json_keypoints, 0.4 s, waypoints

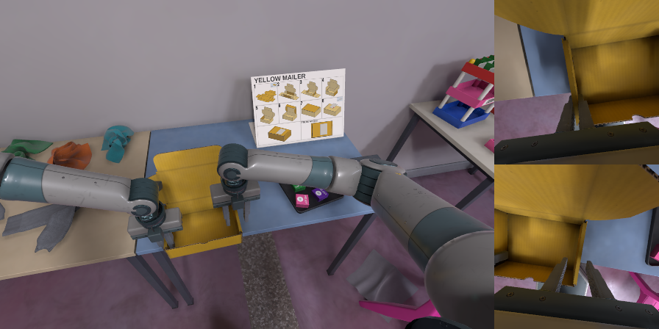R 521 -68 851, 0 0 -100, 2 -100 0, 47. L 496 150 807, 0 0 -100, 1 -100 0, 9. Base. Camera 135 -16 1514, 67 -15 -73, -21 -98 0
{"right": {"points": [520.9, -67.4, 970.5, 520.3, -34.4, 850.4, 521.9, -101.0, 850.6]}, "left": {"points": [496.8, 150.1, 926.7, 496.4, 135.4, 806.8, 496.1, 164.2, 806.7]}, "base": [0.0, 0.0, 0.000]}

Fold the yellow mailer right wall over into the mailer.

{"right": {"points": [507.0, -131.3, 1010.4, 505.8, -92.9, 890.2, 507.6, -171.0, 890.6]}, "left": {"points": [497.0, 150.1, 937.7, 496.6, 139.9, 817.7, 496.4, 159.9, 817.7]}, "base": [-0.1, 0.0, 0.000]}
